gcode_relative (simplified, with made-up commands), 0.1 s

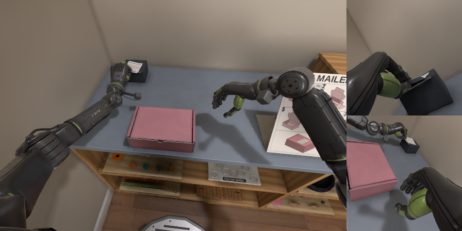R 494 -120 153, -6 26 -96, 69 71 15, 31, tips 15 24 124, 21 70 125, 4 70 125, -12 71 122, -28 73 109. L 760 296 98, 87 3 -50, -50 -2 -87, 0, tips 15 -39 124, 21 -49 125, 4 -53 124, -12 -48 122, -27 -50 109. Base. Head 6 50. Camera 101 8 574, 64 7 -77, 10 -99 0

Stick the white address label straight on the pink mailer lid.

T1 G91 G1 X-0.5 Y0.1 Z0.3
T2 G91 G1 X-7.2 Y-1.8 Z17.5 A0.0 B-0.5 C0.0 S0.1
T2 M100 (index) 0.0 1.1 -0.5
T2 M100 (middle) 0.0 1.3 -0.2
